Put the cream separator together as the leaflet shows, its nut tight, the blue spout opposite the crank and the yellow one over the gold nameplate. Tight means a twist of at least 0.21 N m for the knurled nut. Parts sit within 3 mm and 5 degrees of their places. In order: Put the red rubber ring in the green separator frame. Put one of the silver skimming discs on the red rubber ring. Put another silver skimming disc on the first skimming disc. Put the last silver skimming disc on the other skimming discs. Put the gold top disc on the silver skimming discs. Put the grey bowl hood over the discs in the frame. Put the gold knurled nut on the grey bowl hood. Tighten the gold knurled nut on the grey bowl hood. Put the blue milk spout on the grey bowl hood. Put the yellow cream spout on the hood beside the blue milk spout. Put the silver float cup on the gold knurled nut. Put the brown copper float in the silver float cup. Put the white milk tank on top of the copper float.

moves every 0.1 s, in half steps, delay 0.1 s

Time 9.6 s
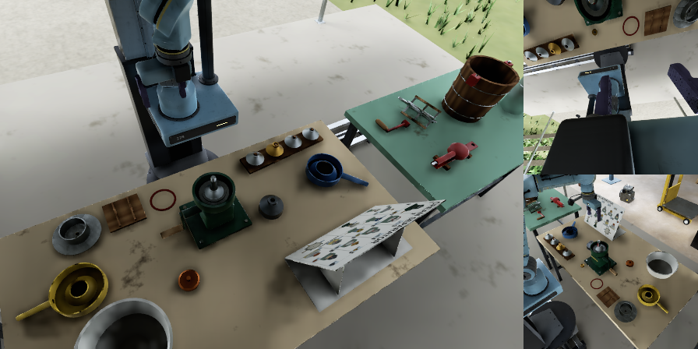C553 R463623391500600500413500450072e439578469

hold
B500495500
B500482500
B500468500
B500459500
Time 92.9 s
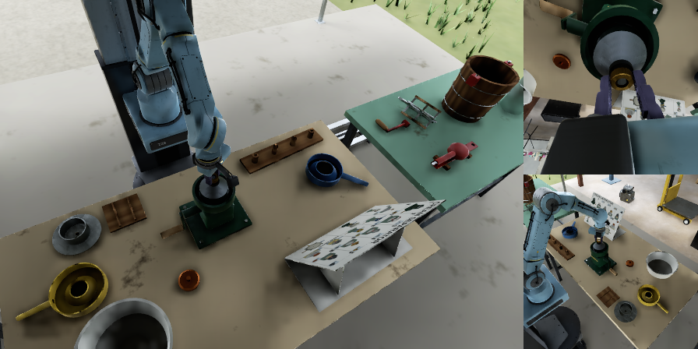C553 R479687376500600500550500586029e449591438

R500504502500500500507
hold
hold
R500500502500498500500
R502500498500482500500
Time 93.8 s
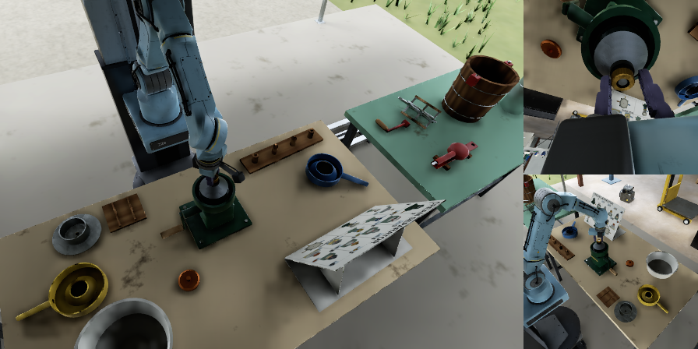C553 R480687376500600499514501599036e447592435

R515500501500390500500
R516500507500390500500
R514502507500392500500
R510502510500392500500
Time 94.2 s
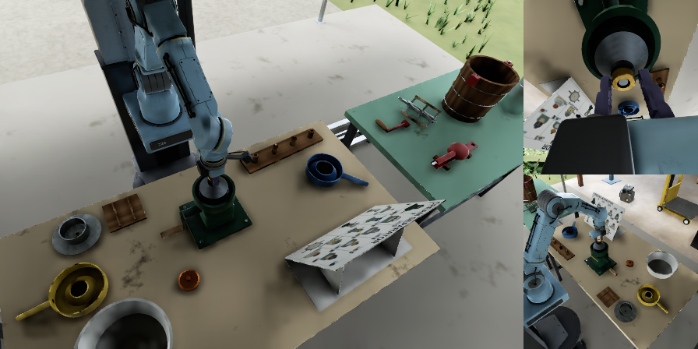C553 R483687376500600499445501583036e443592433

R509500512500392500500
R508500517500390500500
R504500518500390500500e473502489
R499500516500392500500e471502488
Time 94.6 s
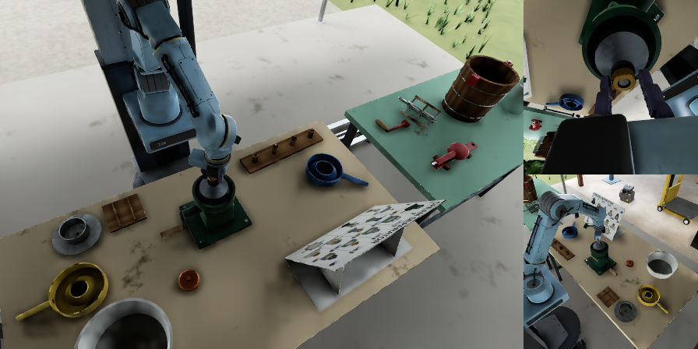C553 R485687379501600500400501506036e438592430

R495500513500394500500e473500489
R493500514500392500500e474500491
R490500512500392500500e472500492
R488500511500394500500e471502490
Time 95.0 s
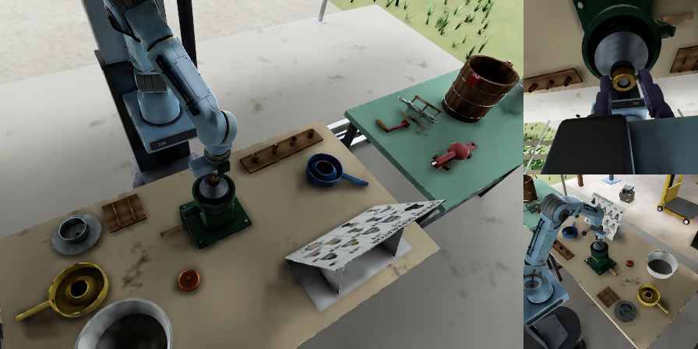C553 R484687382500600501427501432036e432593428

R488500509500392500500e469502488
R485500505500392500500e468504486
R484500501500392500500e468506486
R485500497500392500500e468510484
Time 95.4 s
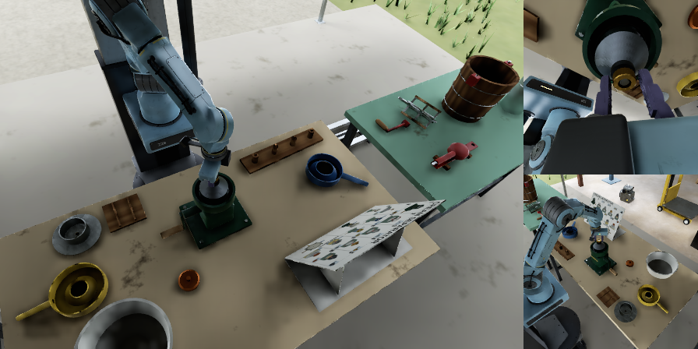C553 R481687384500600501500501400036e425594425

R485500495500392500500e465512481
R486500493500396500500
R488500490500396500500
R491500488500398500500
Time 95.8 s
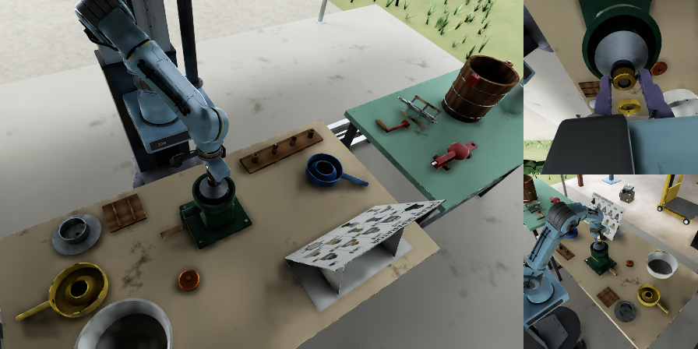C553 R478687383499600500572501431036e418596421

R493500485502396500500
R497500486502410500500
R502502491500428500479
R503500495500456500500
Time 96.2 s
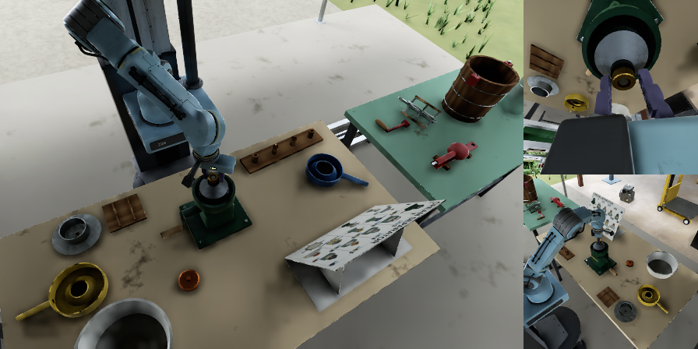C553 R477687380499600500600501495036e414600417

R503500497500482500500
hold
hold
R500500500500516498500
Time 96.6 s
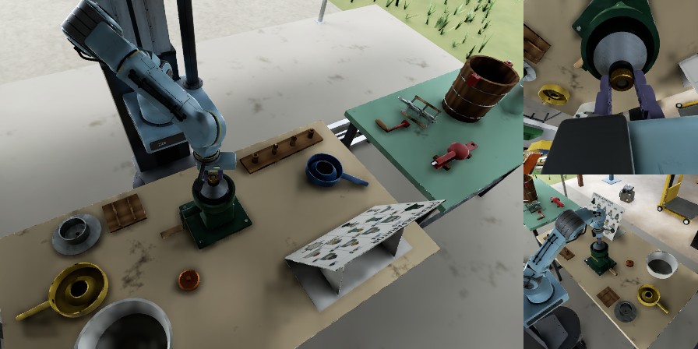C553 R477687380499600500600501509029e414601416

R501500504500538498500e501496506
R502500508500564500500
R504500509500586500500
R506500509500600500500
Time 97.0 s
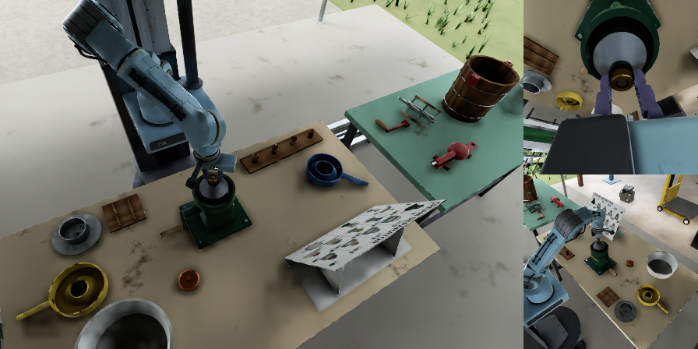C553 R478687381500600500596501473029e416598419

R508500509500602500500
R510500508500606500500e527484521
R511500506500608500500e527486519
R511500504500606500500e529488518
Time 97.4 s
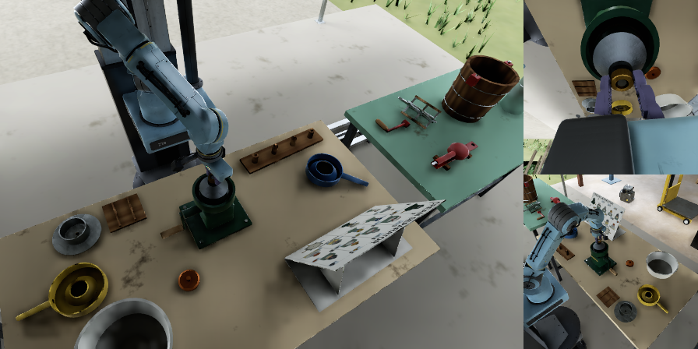C553 R479687383500600501558501419029e421596422

R513500501500610500500e530490518
R512500499500608500500e532492516
R511500496500610502500e532494514
R511500494500610502500
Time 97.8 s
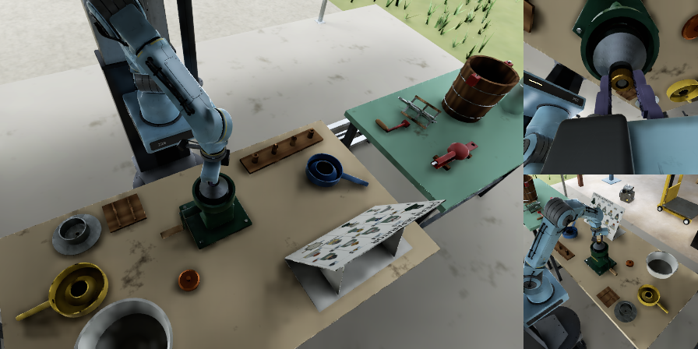C553 R482687383501600500471501404029e429593426

R509500492500608500500
R506500490500608500500
R506500489500610500500
R501500487500610500500
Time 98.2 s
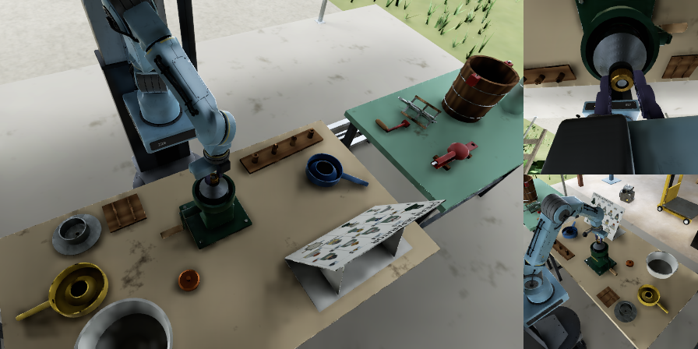C553 R484687381501600500410501456029e436592429

R499500488500610500500
R497500488500608500500e518502506
R496502489500608500500
R492502491500606500500
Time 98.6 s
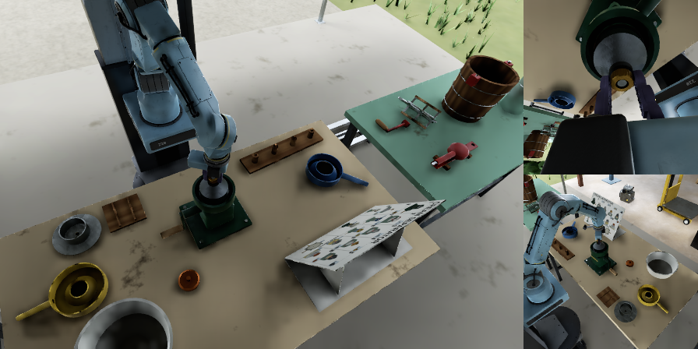C553 R484687378500600499407501536029e440592431

R490502492500608500500
R489500494500608500500
R489500496500608500500
R487500499500606500500
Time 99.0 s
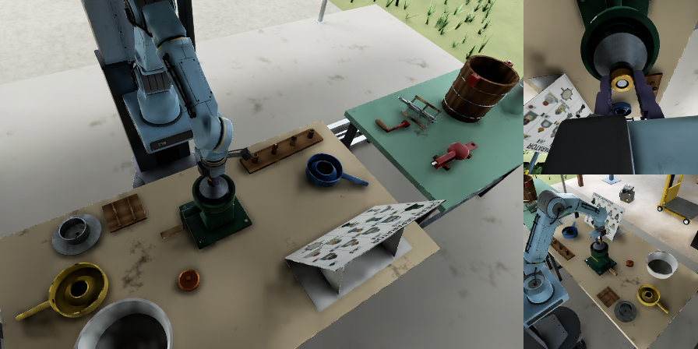C553 R482688376500600499462501593029e445592434

R488500501500608500500
R488500503500598500500
R493500504500576500500e506496509
R495500503500552500500
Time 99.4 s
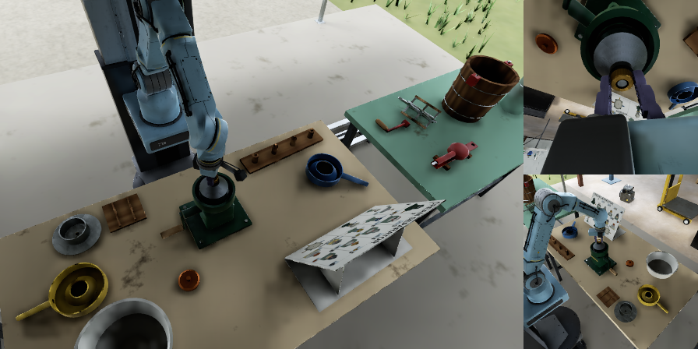C553 R479688376500600500529500596029e448592437

R498500500500524498500
hold
R502500500500500500500
hold
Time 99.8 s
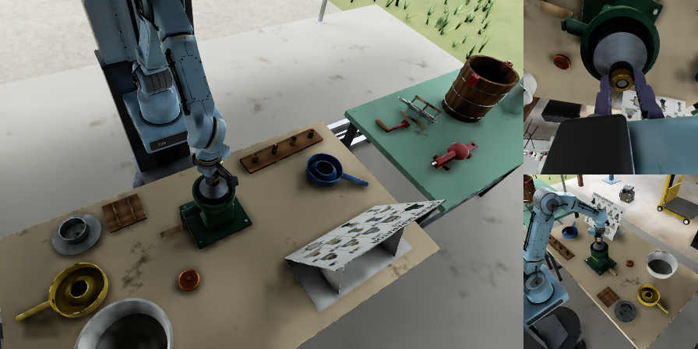C553 R479688377500600500551500586029e448591437

hold
R500500500500500500514
R500500500500500500507
hold
hold
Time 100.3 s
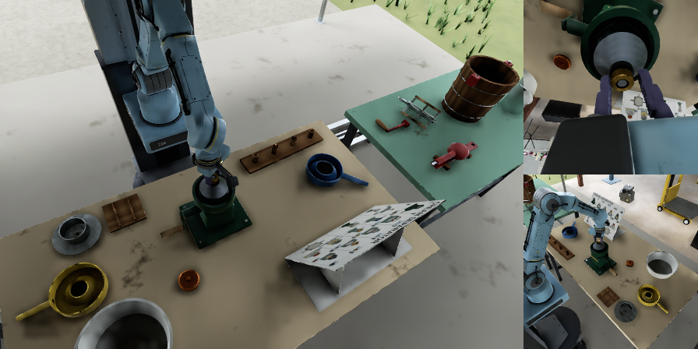C553 R479688376500600500551501586036e448591437

R502500498500488500500
R503500495500468500500
R507500492500442500500
R511500494500414500500
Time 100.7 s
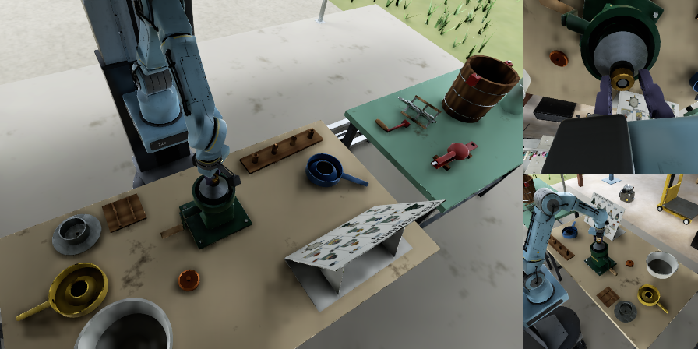C553 R479688376500600500536501593036e447592436

R514500497500398500500
R515500503500394500500
R515500505500392500500
R514500507500390500500
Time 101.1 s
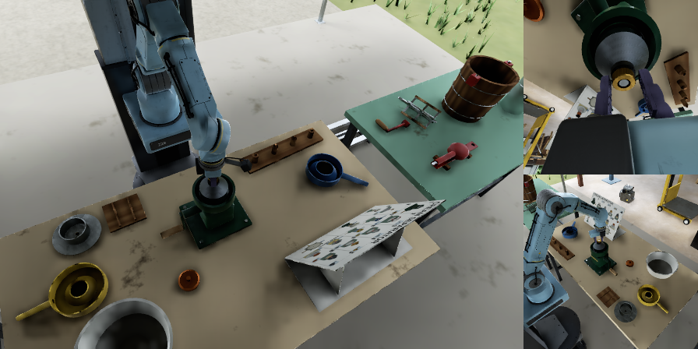C553 R482688376500600499471501596036e445592434

R512500510500392500500
R511500512500392500500e476502485
R507502513500392500500e474502485
R503502516500392500500e477502489
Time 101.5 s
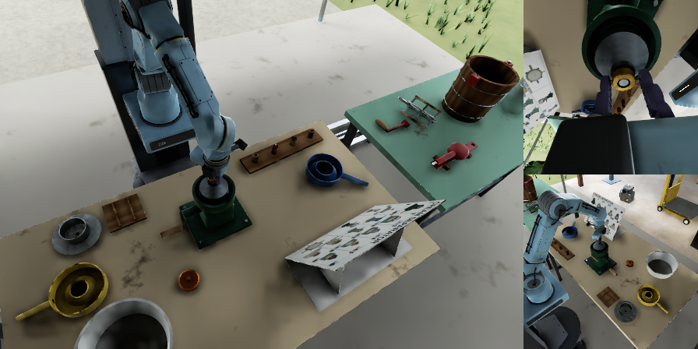C553 R485687378501600500406501534036e439593430

R502500518500392500500e477500491
R498500517500392500500e476500491
R493500514500394500500e474500491
R491500514500394500500e474500491
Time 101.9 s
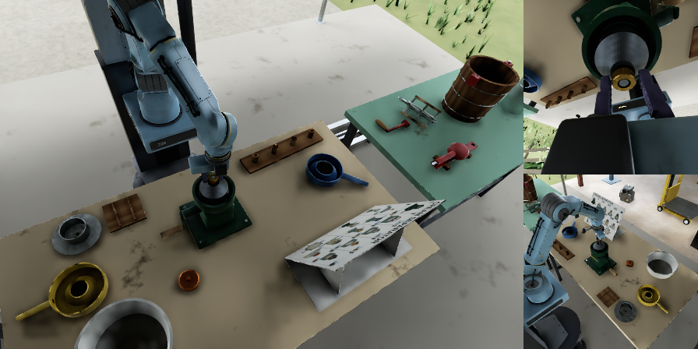C553 R485688381501600500411501454036e434593428

R490498510500394500500e472502492
R488500509500394500500e469504490
R485500505500394500500e469504488
R484500503500392500500e468504486
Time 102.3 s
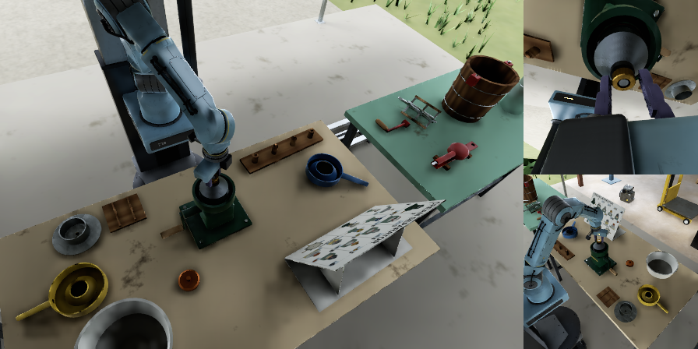C553 R483688383500600501462501407036e429593427

R484500499500390500500e466508483
R485500497500390500500e465510481
R486500493500392500500e467512481
R488502490500396500500e469516478
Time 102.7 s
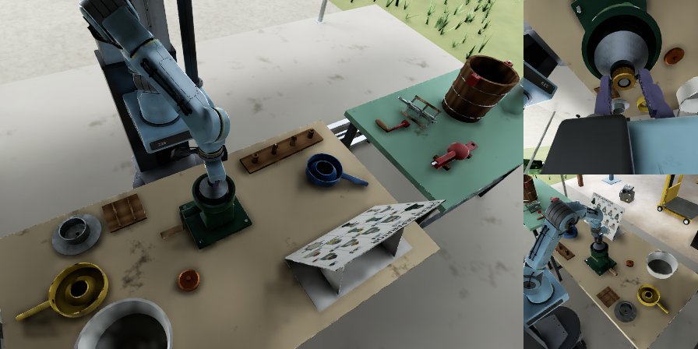C553 R479687383500600500542501409036e422595423

R489500488500394500500
R491500488500396500500
R495500487500404500500
R499502488502422500500
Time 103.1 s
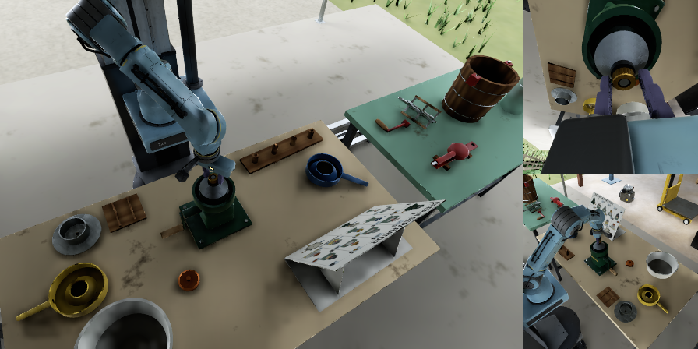C553 R477688381499600500597501474036e415599418

R504500491502444500479
R505500497500472500500
R502500500
hold
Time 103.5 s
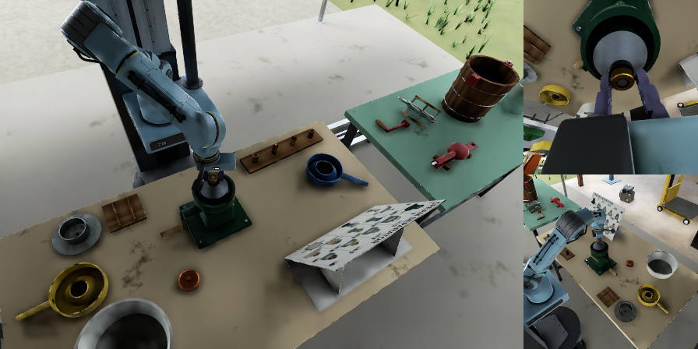C553 R477688379499600500600501508030e414601416

hold
hold
R500500502500508500500
R501500504500528500500
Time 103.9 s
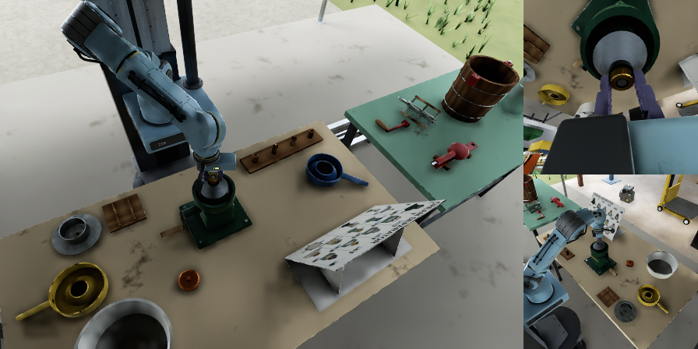C553 R477688379500600500600501508029e414601416

R502500508500552500500
R502500510500578500500e514486515
R504500511500596500500e516484519
R506500511500602500500e523482522
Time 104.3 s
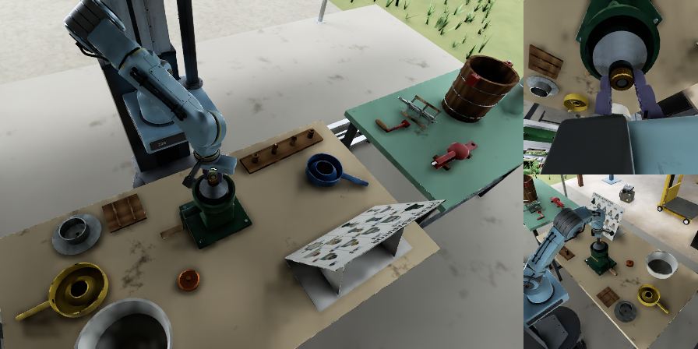C553 R478688381500600500593501463029e417598419

R510500510500604500500e527484523
R512500508500606500500e529484522
R513500505500608500500e531486520
R515500503500610500500e532488518
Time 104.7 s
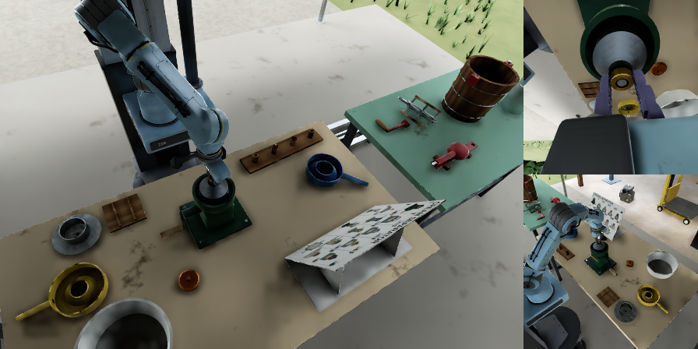C553 R479688383500600501539501408029e423595423

R514500499500610500500e532492518
R514500497500608500500e530494516
R513500493500606500500e529496512
R512500491500608500500e531496512
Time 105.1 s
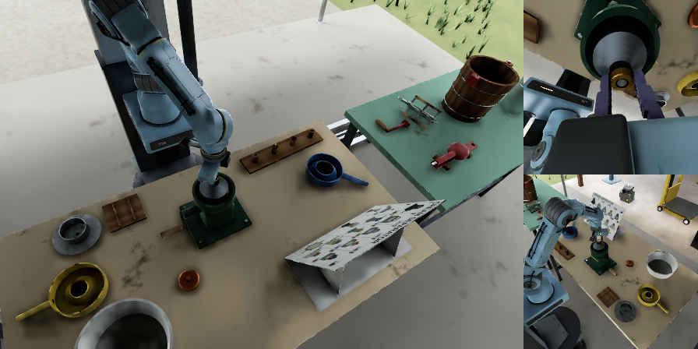C553 R482688383500600501469501405029e428593426

R510500490500608500500e529498510
R507500486500608500500
R505500485500608500500
R501500485500610500500
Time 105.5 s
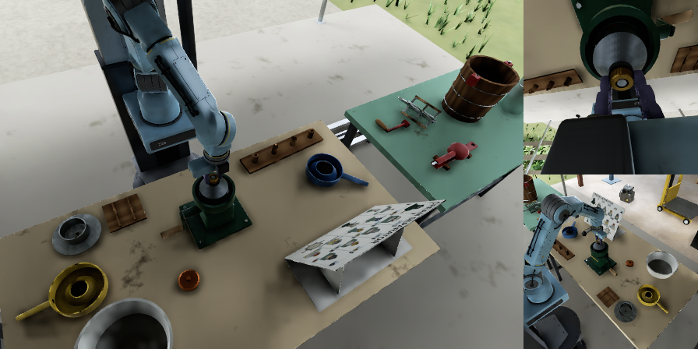C553 R484688381501600500405501468029e436593429

R499500484500606500500
R495500485500610500500
R493500485500608500500
R489500488500608500500e516500507
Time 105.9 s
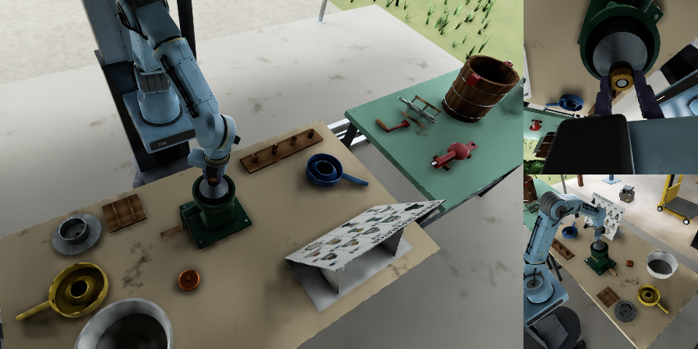C553 R484688378501600500412501548029e442592432

R488500490500606500500
R486500493500610500500
R485500495500608500500
R484500499500608500500
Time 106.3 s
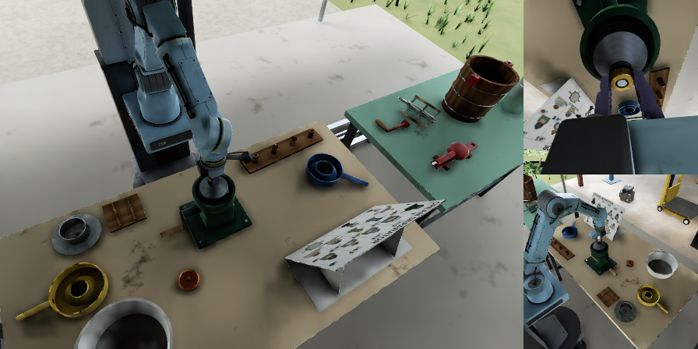C553 R482688376500600500474501597029e445592434

R484500501500604502500
R486500503500584502500
R491500504500562500500
R495500503500534500500
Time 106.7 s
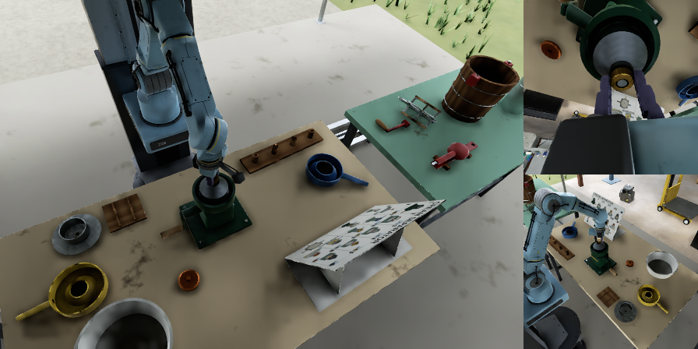C553 R479688376500600499542500591029e449591437

R496500501
hold
hold
R498500500500500500514
R498500500500500500507
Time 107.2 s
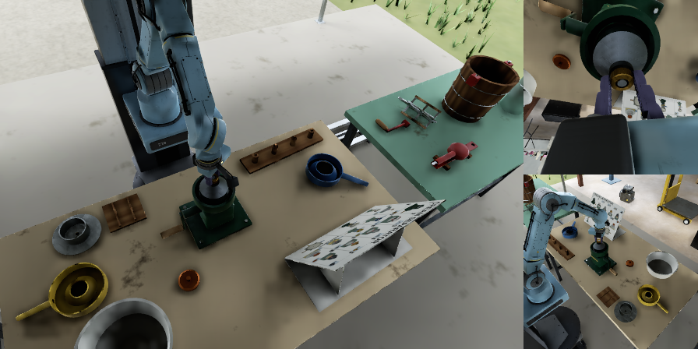C553 R479688376500600499551500586029e449591438

hold
hold
R500500498500486500500
R503500495500464500500e489502486
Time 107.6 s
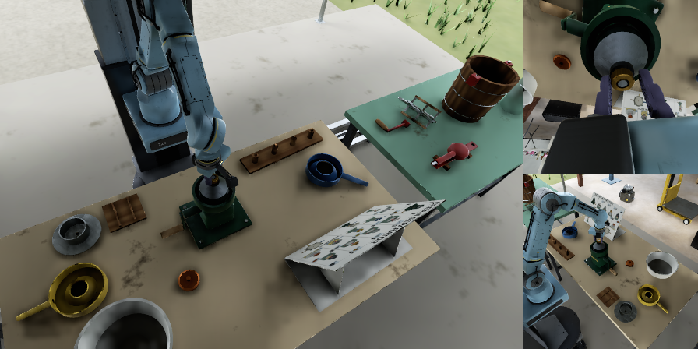C553 R479688376500600499551501586036e449591438

R507500492500438502500
R511500494500412502500
R514500499500398500500
R515500501500394500500
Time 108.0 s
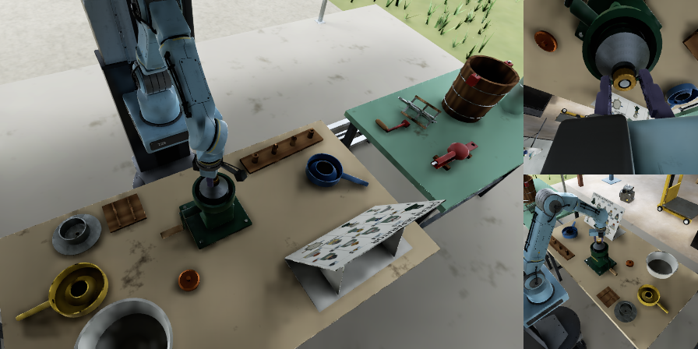C553 R481688375500600499498501600036e446592434

R515500505500392500500
R516500509500392500500
R512500510500392500500e476504485
R511502512500392500500
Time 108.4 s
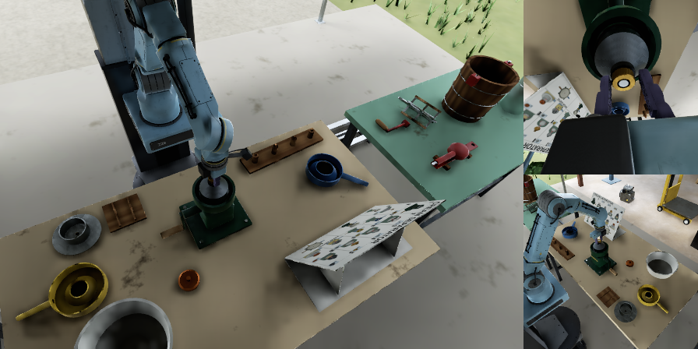C553 R484688377500600499426501567036e442593431

R507502513500394500500
R503500516500392500500
R499500516500390500500
R497500515500394500500
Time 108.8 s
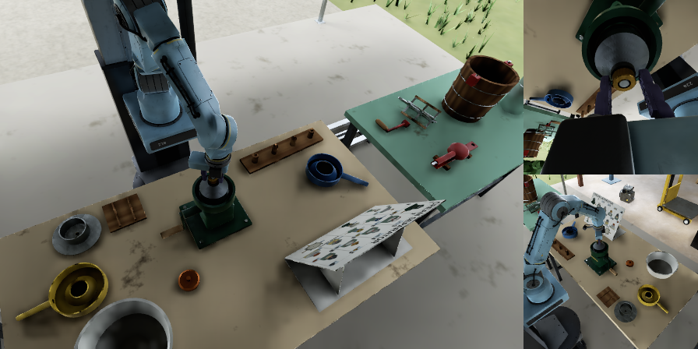C553 R485688379501600500400501502036e438593429

R495500515500394500500
R491500514500394502500e468502486
R488498511500392500500
R487500507500390500500
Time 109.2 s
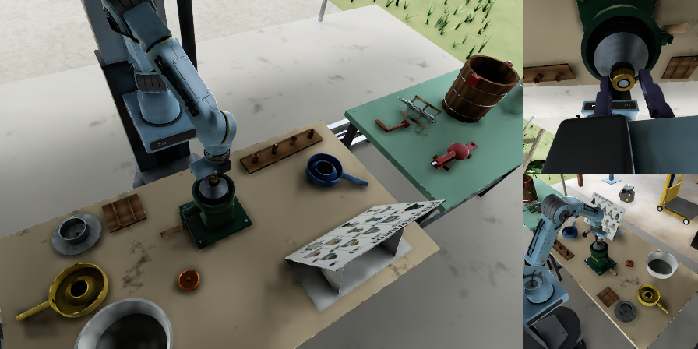C553 R484688383500600500437500422036e430593427

R487500507500392500500
R485500505500394500500
R482500500500390500500
R485500495500392500500
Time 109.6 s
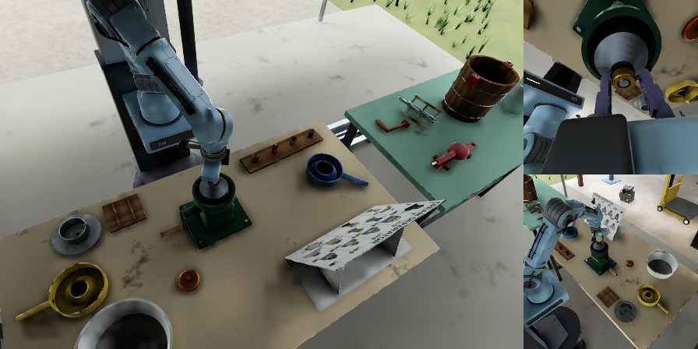C553 R480688384500600500514500401036e424594424

R486500493500392500500e464516475
R488502490500396500500
R489502488500398500500
R493500487500398500500
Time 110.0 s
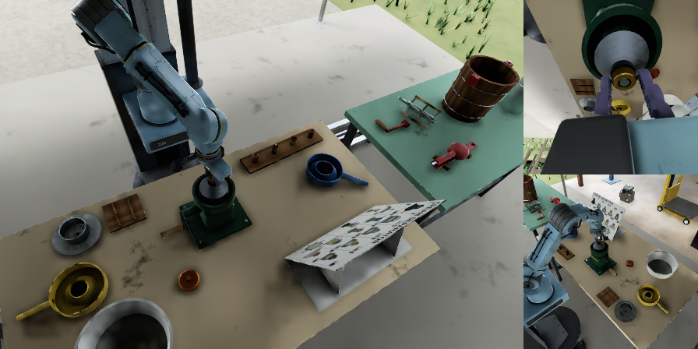C553 R477688382499600500581500441036e417597419

R495500487500404500500
R500500490502424500500
R505500493502448500479
R503500497500476500500
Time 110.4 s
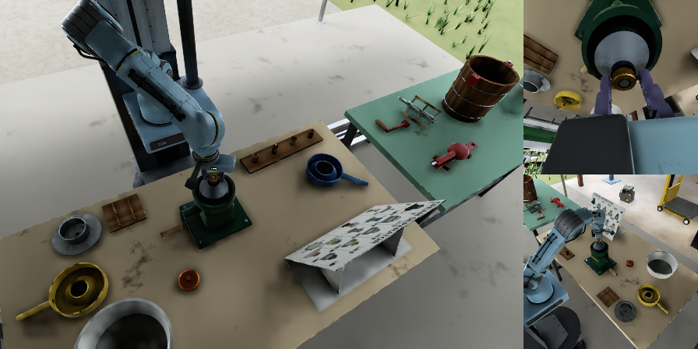C553 R477688380500600500600500497036e414600416

hold
R500500500500500500500
hold
hold
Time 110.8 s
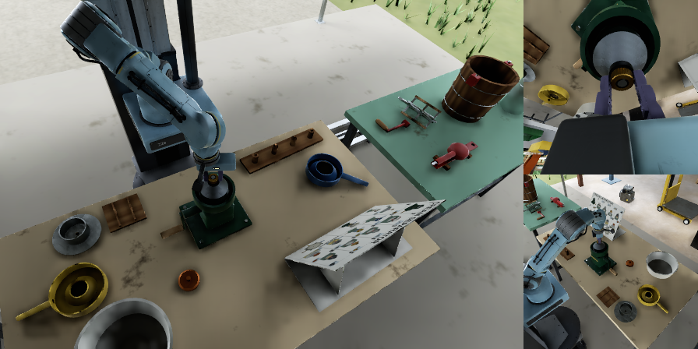C553 R477688379500600500600500508029e413601415

R498500502500508500500
R499500504500530500500
R500500508500556500500e508492509
R502500510500582500500
